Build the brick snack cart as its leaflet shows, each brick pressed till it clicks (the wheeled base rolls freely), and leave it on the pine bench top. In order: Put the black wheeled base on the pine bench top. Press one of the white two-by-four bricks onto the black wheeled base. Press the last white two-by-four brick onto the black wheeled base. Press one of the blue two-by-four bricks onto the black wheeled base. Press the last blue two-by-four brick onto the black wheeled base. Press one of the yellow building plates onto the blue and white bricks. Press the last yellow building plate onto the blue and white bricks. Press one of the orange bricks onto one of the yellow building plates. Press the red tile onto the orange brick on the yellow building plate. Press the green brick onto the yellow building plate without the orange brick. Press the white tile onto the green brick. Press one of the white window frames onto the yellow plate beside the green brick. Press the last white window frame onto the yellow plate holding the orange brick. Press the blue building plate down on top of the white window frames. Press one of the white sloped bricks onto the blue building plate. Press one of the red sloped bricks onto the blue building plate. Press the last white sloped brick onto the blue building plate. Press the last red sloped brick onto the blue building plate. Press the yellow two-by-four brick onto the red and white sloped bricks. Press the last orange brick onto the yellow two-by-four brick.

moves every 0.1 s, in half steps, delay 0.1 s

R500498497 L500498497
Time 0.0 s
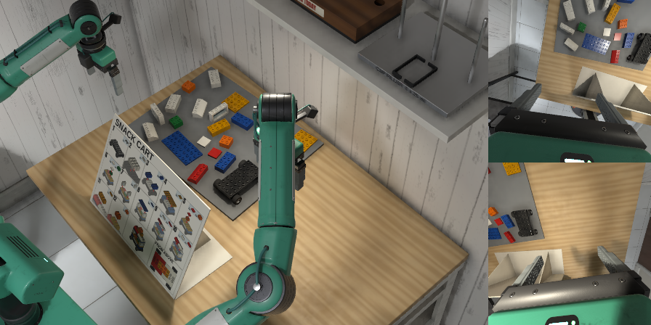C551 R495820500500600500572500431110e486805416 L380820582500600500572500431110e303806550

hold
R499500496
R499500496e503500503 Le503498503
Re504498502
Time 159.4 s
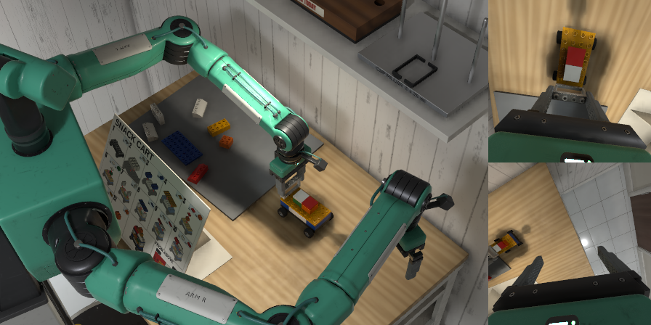C551 R554820443500600500543500410110e494768372 L502874531500600500428500431062e432788586

hold
hold
L495498503
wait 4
L498500501
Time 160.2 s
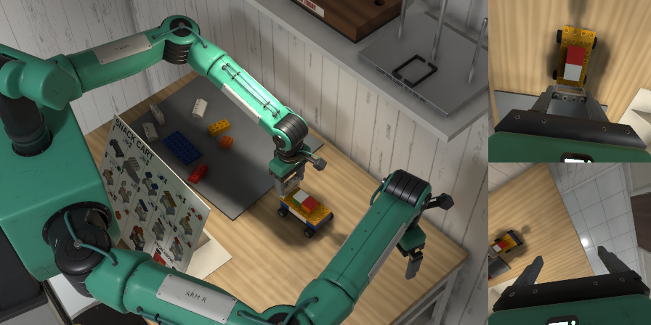C551 R554820443500600500543500410110e494768372 L501874532500600500428500431062e432788586

hold
hold
hold
L497502499
L500504500
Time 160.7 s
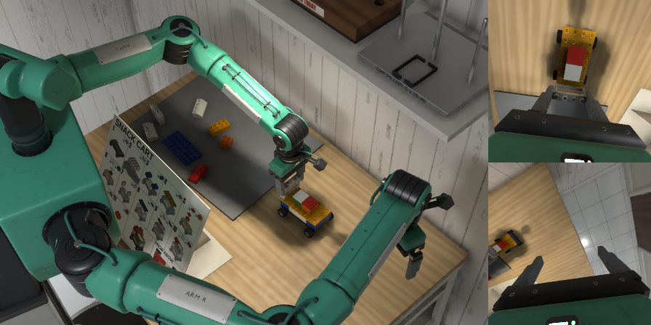C551 R554820443500600500543500410110e494768372 L502874532500600500428500431062e432788586

L499506503
L499506503
L498506501
L498504501
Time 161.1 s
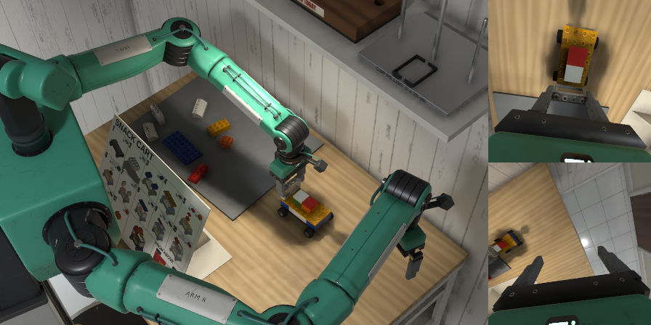C551 R554820443500600500543500410110e494768372 L502876532500600500428500431062e432790585

hold
hold
hold
L496504500
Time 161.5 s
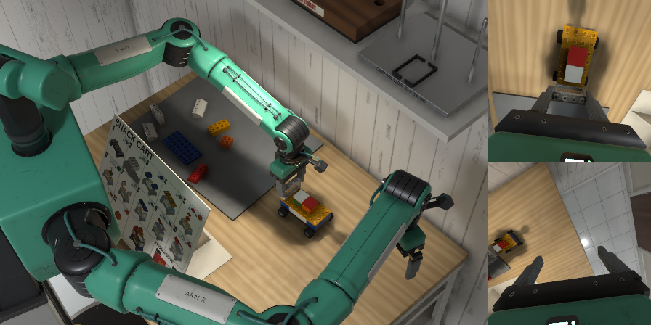C551 R554820443500600500543500410110e494768372 L502876532500600500428500431062e432790585

L495504498
L493504499
hold
L496508500
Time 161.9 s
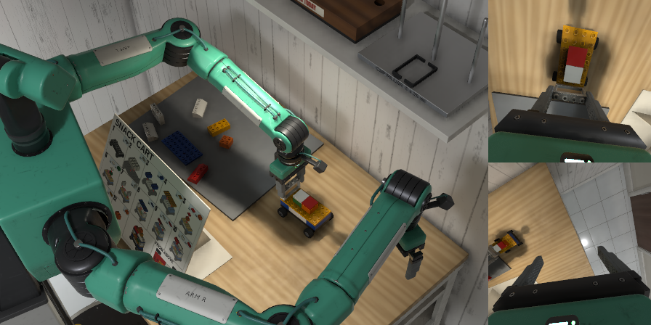C551 R554820444500600500543500410110e494768372 L502876532500600500428500430062e432790586

L497514499
L496518500
L494516501500500500500
L495518503
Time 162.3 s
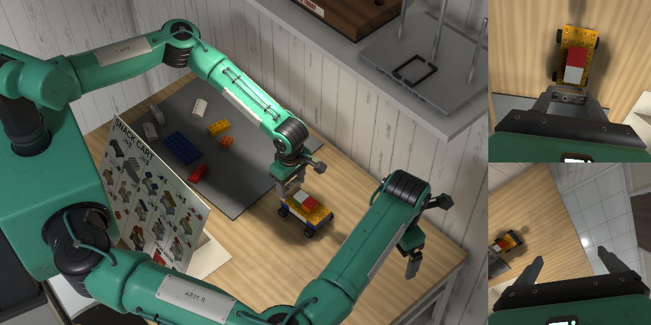C551 R554820443500600500543500410110e494768372 L502877532500600500428500430062e432790585

hold
hold
L497508502
L497502502501500502514
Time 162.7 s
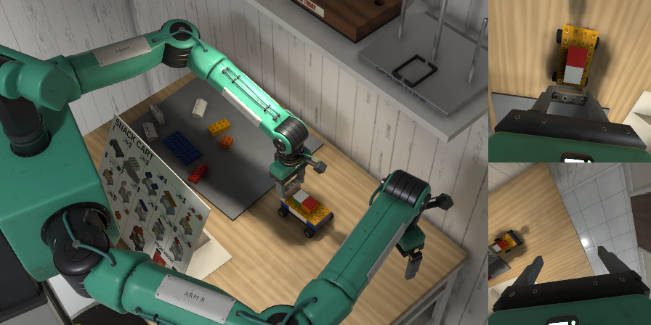C551 R554820443500600500543500410110e494768372 L502877532500600500428500430062e432791585

L497500502500500500509
L496498500500500500500
hold
hold
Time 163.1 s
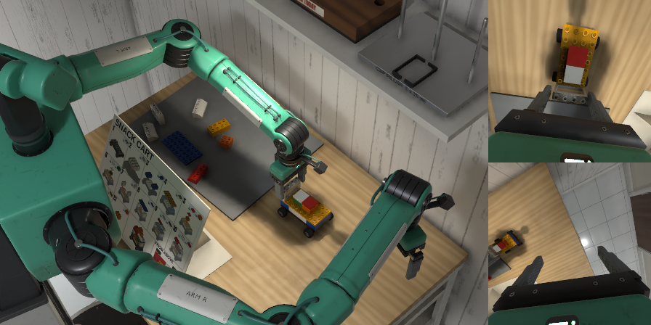C551 R554820444500600500543500410110e494768372 L502877532499600500428500430071e432791585

L498498501
hold
hold
hold
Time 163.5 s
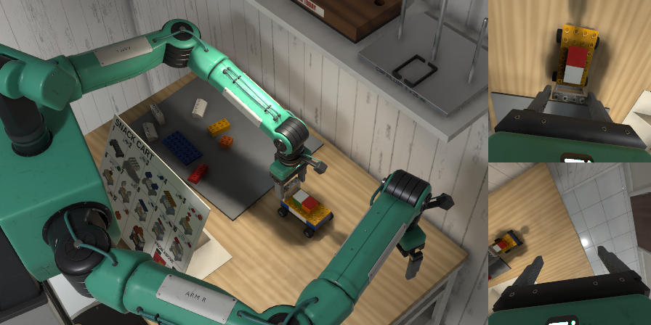C551 R554820443500600500543500410110e494768372 L502877532499600500428500430071e432791585

L497488499
L496478500
L490464506500498500500e499478507
L480456513500494500500
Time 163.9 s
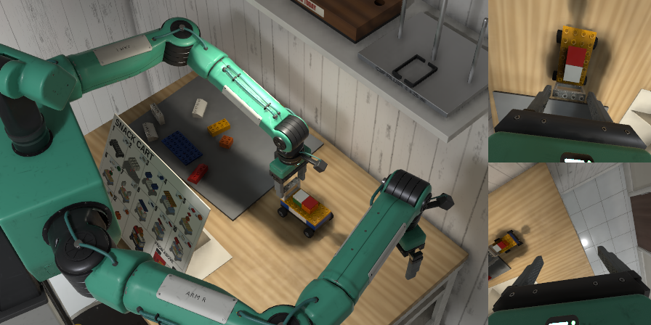C551 R554820443500600500543500410110e494768372 L501873532499600501429500430071e432788587

L459460534500486500500
L438470553500476500505
L424480565500472500500e439480572
L418486571500470500500e434484571
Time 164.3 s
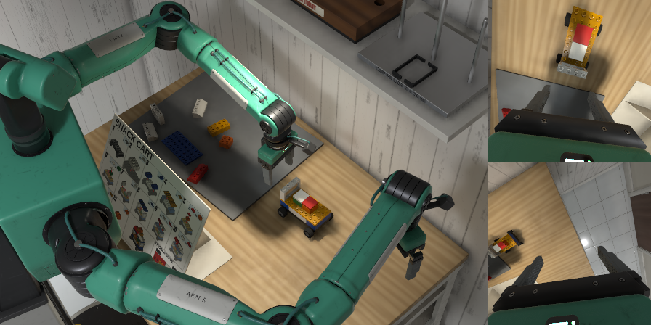C551 R554820443500600500543500410110e494768372 L492867540500600501438500422076e426784595

L416490572500470500497e425484571
L414494575498470501500e420490567
L416496576498470501500e416492563
L418500575501468502500
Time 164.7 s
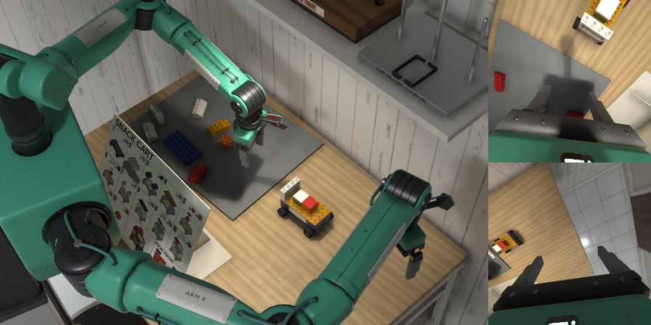C551 R554820443500600500543500410110e494768372 L472865557500600500459500409073e405779614

L417500573501468502500
L416500572500470500500
L416502572500470500500e406494541
L413504574498468501500
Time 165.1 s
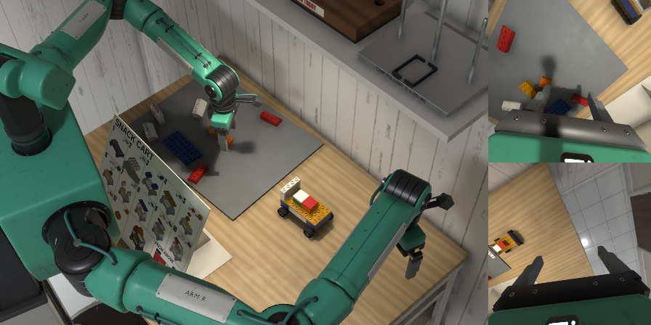C551 R554820444500600500543500410110e494768372 L457865570500600500478500402073e389779622

L414502573500470500500
L414502573501470502500
L415506570501470502500
L414510568500470500500e400496510
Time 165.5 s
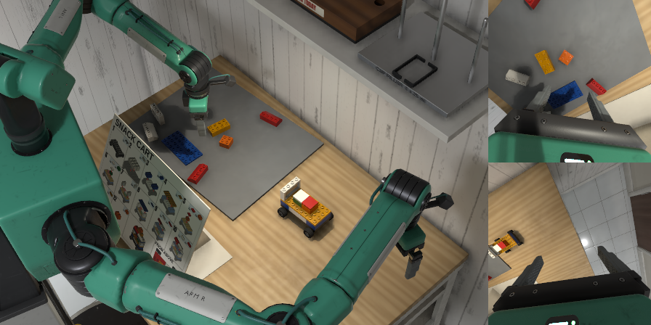C551 R554820444500600500543500410110e494768372 L437867588500600500504500400073e360779629

L416512567500470500500
L417510569500468500500
L418510571501468502500
L420510570501470502500
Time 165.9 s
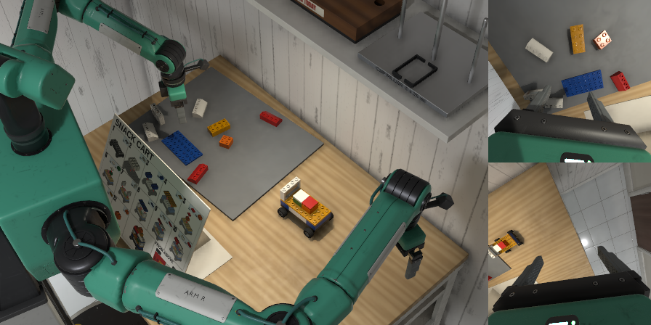C551 R554820444500600500543500410110e494768372 L421869600500600500524500403073e342778629

L418516571500470500500
L419522568500472500500
L433524553500476500500
L452526538500482500500
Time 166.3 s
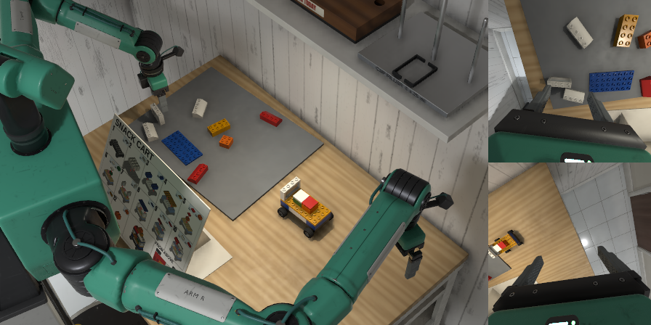C551 R554820444500600500543500410110e494768372 L404873615500600500544500410073e322778626

L476532518501490502500
L494534506
L501528497
L499516498
